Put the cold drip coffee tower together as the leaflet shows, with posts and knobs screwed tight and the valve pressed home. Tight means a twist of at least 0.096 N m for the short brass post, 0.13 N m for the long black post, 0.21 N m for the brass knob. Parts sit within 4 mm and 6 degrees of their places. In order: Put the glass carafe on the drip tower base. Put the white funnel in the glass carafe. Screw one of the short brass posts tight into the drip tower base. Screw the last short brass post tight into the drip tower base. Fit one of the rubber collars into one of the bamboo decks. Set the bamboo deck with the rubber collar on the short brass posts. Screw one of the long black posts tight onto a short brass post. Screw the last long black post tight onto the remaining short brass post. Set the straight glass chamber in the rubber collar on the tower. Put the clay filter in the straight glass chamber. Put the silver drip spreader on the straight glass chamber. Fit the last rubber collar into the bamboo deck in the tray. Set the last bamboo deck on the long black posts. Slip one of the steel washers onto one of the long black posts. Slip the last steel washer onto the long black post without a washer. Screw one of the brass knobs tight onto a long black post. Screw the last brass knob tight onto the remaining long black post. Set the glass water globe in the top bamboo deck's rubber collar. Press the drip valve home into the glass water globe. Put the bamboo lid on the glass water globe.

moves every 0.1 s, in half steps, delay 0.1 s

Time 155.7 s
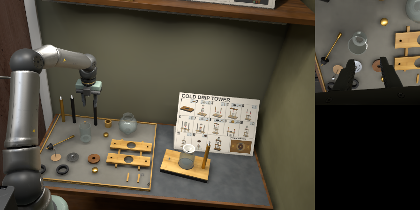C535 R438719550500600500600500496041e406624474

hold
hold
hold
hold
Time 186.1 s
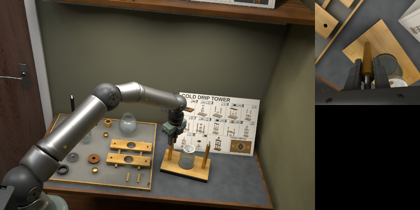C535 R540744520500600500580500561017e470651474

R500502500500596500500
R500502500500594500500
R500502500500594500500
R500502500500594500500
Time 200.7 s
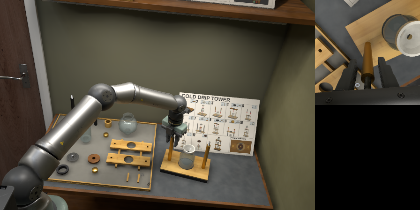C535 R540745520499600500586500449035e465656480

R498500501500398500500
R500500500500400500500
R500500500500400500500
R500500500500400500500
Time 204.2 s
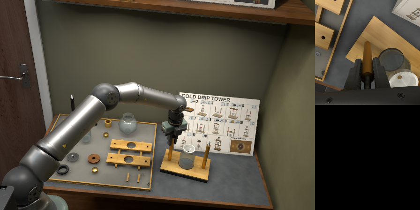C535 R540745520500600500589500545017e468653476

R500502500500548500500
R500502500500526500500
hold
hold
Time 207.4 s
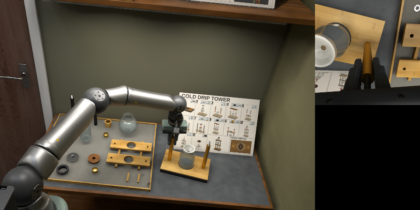C535 R540745520500600501400500501018e458666487

R500502500500582500500
R500502500500568500500
R500502500500548500500
R500502500500526500500
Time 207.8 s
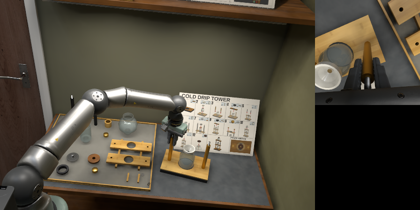C535 R540745520501600501417500555018e457668489

R500502500500510500500
hold
hold
hold
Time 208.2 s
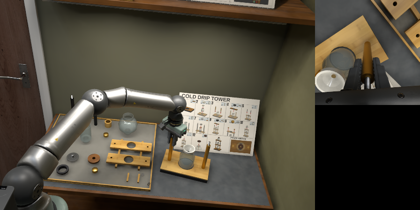C535 R540745520501600501424500565018e456669489

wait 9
R500502500500508500500
R500502500500516500500
R500502500500524500500
R500502500501530502500
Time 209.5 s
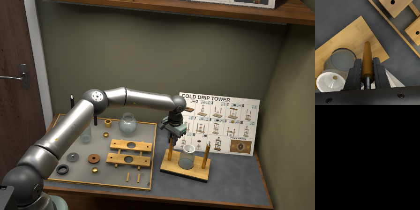C535 R540745520501600501429500571018e456669489

R500500500499534502500
R500500500498534501500e499512504
R500500500500528500500
R500500500500520500500
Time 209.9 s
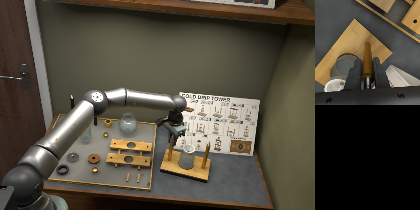C535 R540745520500600500448500585018e456670489

R500500500500510500500
hold
hold
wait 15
R500500500500502500523
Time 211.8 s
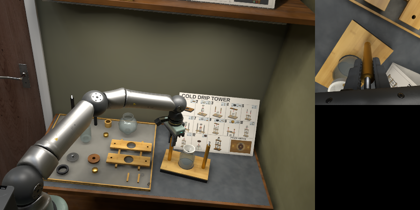C535 R540745520500600500453500588018e456670490

hold
hold
hold
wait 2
R500486500500488500500
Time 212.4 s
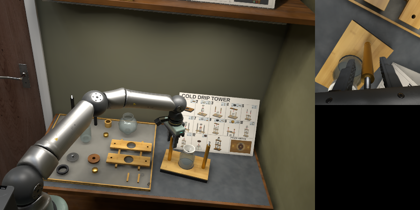C535 R540745520500600500454500589041e456670490

R500470500500474500500
R500452500502460499500
R500440500500450500500
R499434498500444500500
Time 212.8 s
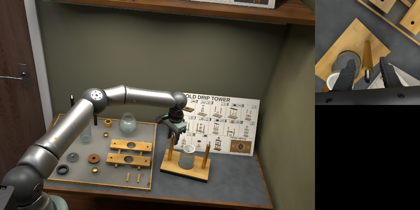C535 R540739520500600501439500579041e456666489

R496436499500442500504e496468491
R483450496500442500500
R466468496500438500500
R451484494500436500500
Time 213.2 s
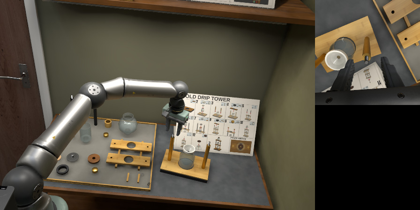C535 R538726520500600501411500545045e454658487

R442496490498434501500
R437500489498432501500
R438498491500432500505e442460501
R438498491500432500500
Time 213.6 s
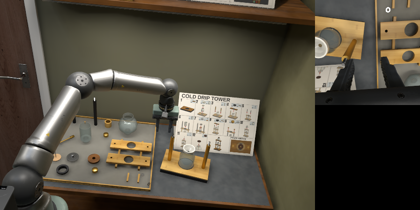C535 R526724518500600500400500496045e443648487

R438500491500432500503
R437500489500432500500
R437500489498432501500
R436500492498432501500
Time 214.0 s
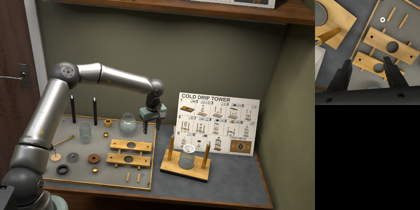C535 R512724516500600501415501447052e431639485

R435502490500434500506e457462478
R428510486500434500500
R422518485500432500503
R419522484498432501500
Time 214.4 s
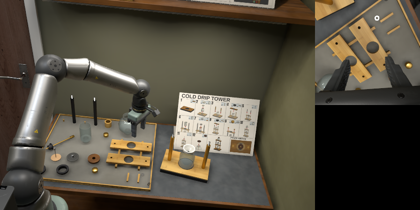C535 R497725513500600501453501412058e422629479

R417524482498432501504
R415524483500432500500
R417524482500432500503
R417524482498434501500
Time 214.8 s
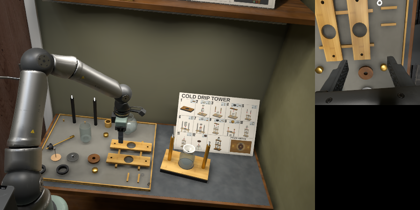C535 R481730510500600500497500400065e414621471

R415524483498434501504e475476469
R415524483500432500500
R417524482500432500500
R417522482501434502500
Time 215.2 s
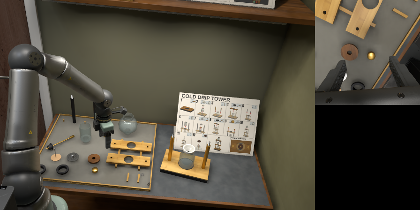C535 R460736506500600500553500415072e409615464

R417524482501434502506
R416524480500432500500
R417524482498434501500
R419530482498446501500
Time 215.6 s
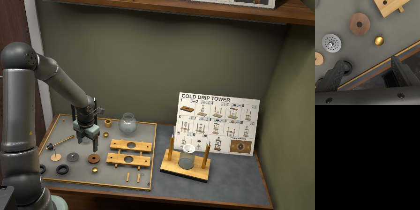C535 R442741502500600500588500453079e407611458

R419538482500456500500e474504503
R419542484500466500500
R424546485500476500504
R443552488500484500500
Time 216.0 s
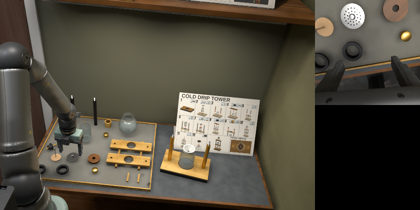C535 R423749498500600500599500487078e402612459

R465556493501490502500
R485548498501496502497
R498534499
R500518500
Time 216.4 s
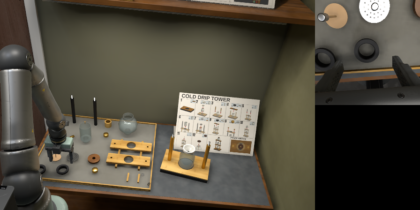C535 R415759496500600499600500496082e401617466

hold
hold
hold
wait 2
R500500500500514500500
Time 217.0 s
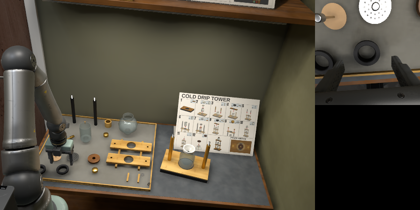C535 R415763496500600500600500496079e403619468

R500502500500532500503
R500504500500548500500
R500506500500560500494
R498506501500566500500
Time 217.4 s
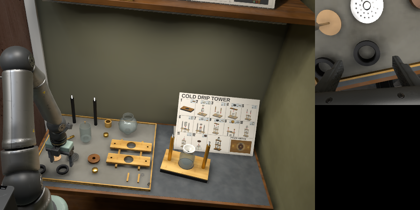C535 R415763496500600500596500474083e401619468

R499506502500568500500
R499506502500568500500
R500506500500566500500e468512502
R500504500500566500500
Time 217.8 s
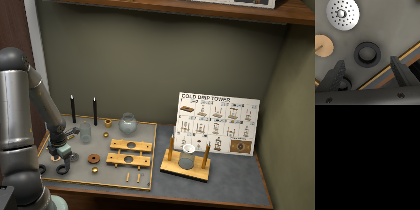C535 R415764497500600500575500434076e396621469

R498504501500568500496
R500506500500568500500
R500508500500564500500
R498512501500552500500
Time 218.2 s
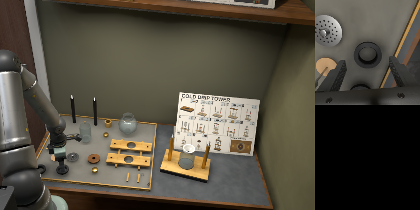C535 R415766497500600500526500403072e389624470

R500518500500536500500
R500524500500518500500
R500530500500506500500
R500526500
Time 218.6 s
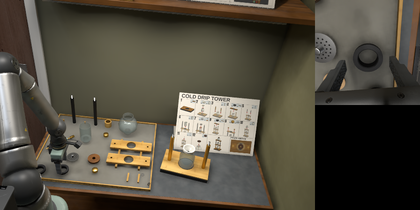C535 R415770497500600500497500400072e387628472

R500518500
hold
R500502500
hold
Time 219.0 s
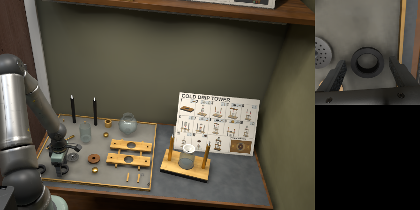C535 R415774496500600500497500400072e389631476

hold
hold
R502500499500500500460
R502500501500500500460
R501500502500500500460
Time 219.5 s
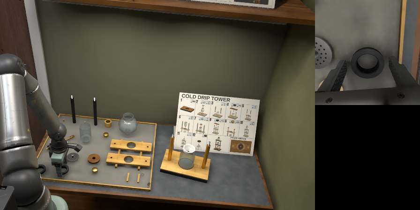C535 R415774496500600500497500400057e389631476

R500500500500500500490
R500500500500500500490
R500500500500500500490
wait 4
R502488499
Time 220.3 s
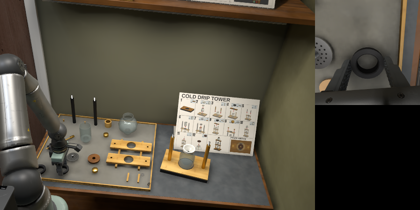C535 R415774497500600500497500400055e389631476

R504476499
R506462500
R513456503
R537462507
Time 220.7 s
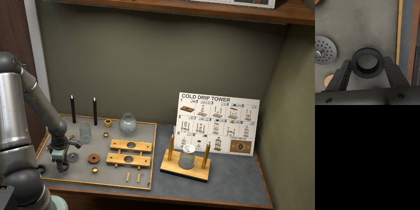C535 R416767497500600500497500400055e388627472

R560474515e517494504
R576486522
R583492524
R588492522
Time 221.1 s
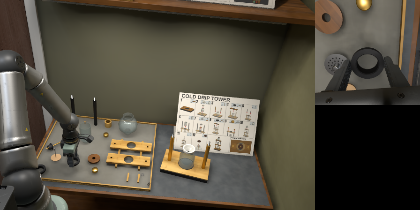C535 R430762500499600500497500400055e392625472

R588492522
R587492523
R589494524e541522524
R591496524
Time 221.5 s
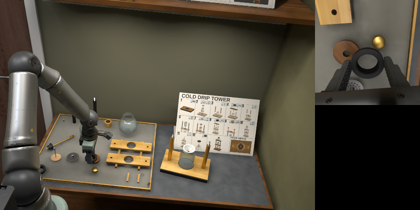C535 R447761505499600500497500400055e402628477

R589500524
R589500524
R588502522
R588504522
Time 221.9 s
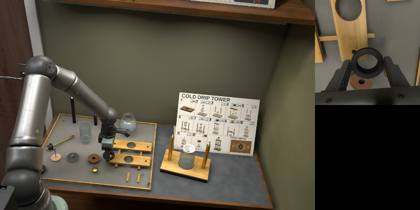C535 R467760510499600500497500400055e413634483

R585504523
R573512518e544536519
R555520513
R535522507
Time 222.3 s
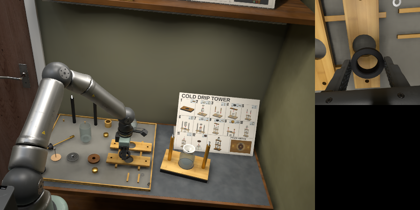C535 R486763515499600500497500400055e424642487

R517518502
R506510500
hold
hold
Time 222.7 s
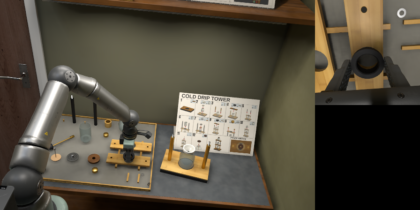C535 R490766516500600500497500400055e429646489

R499502498
R500504500
R500506500
R498508501
R500510500
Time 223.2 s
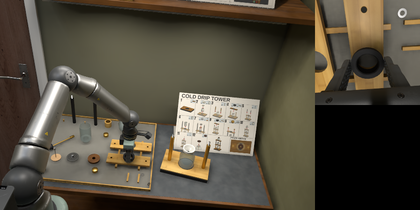C535 R490767516500600500497500400055e429646489

R500510500
R500506500
R500504500
hold
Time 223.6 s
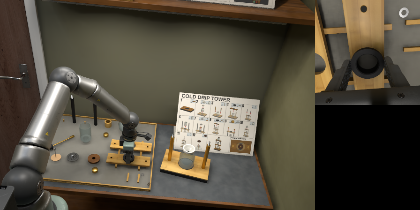C535 R490769516500600500497500400055e429647490

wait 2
R500502500
R500504500
R500504500
R500506500
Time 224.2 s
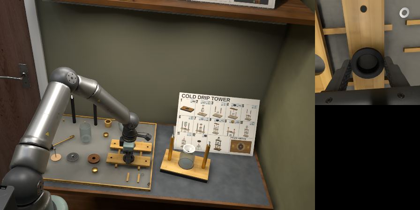C535 R490769516500600500497500400055e430648490

R500506500
R501504502
hold
hold
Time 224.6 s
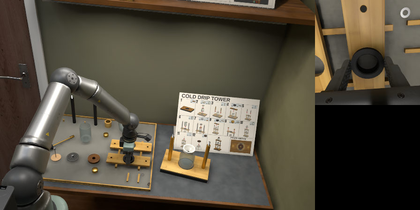C535 R490770516500600500497500400055e430648490

R500502500500500500521
R500500500
hold
R500498500
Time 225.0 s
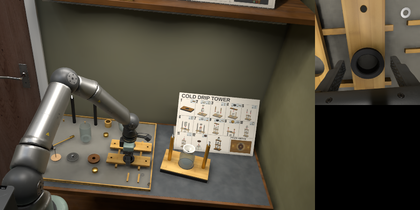C535 R490770516499600500497500400076e430648490

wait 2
R500504500
R500508500
R500512500500502500500
R500514500500504500500
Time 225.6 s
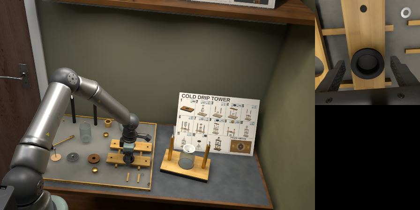C535 R490771516499600500497500400076e430649490

R500512500
R500508500
R500504500
hold
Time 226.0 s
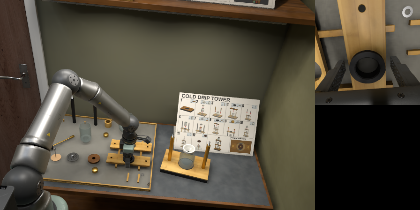C535 R490773516499600500495500400076e431650491

hold
R500500500500502500460
R500500500500502500460
R500500500500500500460
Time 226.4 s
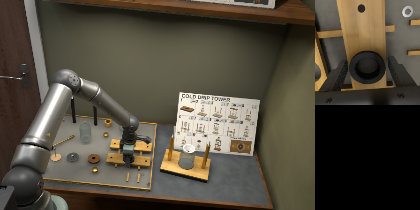C535 R490774516500600500494500400060e431651491

R500500500500500500490
R500500500500500500490
R500500500500500500490
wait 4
R500490500
R500480500
R500464500
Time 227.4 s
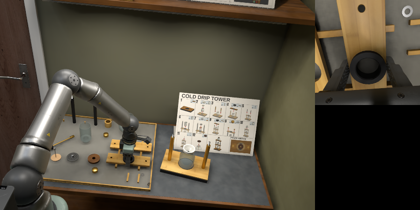C535 R490773516499600500494500400059e431650491

R500452500
R502436501500504500500e478466485
R506422500500508500500
R507414502500510500500
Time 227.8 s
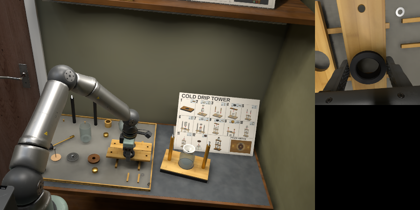C535 R490765516500600500494500400059e428644488

R506412500500510500500
R505410503498510501500
R506410500498512501500
R506410500500512500500e482468478
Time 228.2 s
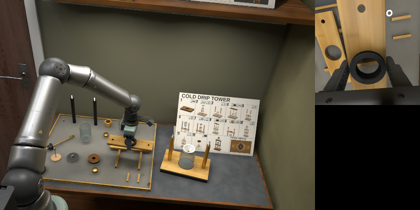C535 R492743516500600500485500401059e423634483

R508412500500510500500
R505428503500508500500
R504450501500506500500
R502474501
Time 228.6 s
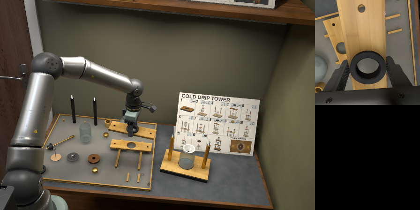C535 R493724516500600500477500403059e420627478

hold
hold
hold
B500498500
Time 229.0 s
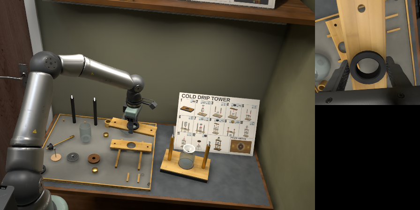C535 R493721516500600500476500403059e420626477

B500489500
B500475500
B500462500
R504500499 B500458500
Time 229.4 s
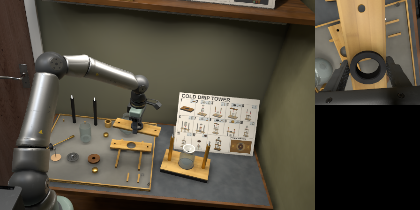C535 R498721516500600500476500403059e425626477

B500464500
B500478500
hold
hold
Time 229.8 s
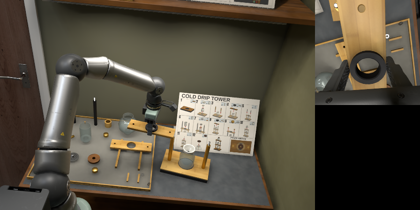C535 R514721515500600500476500403059e440626476

hold
hold
hold
hold
R521500501
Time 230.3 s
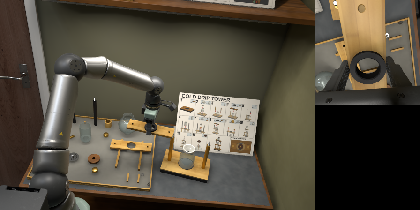C535 R513721515500600500476500403059e440626476

R544500501
R570502498
R586502496
R595502498
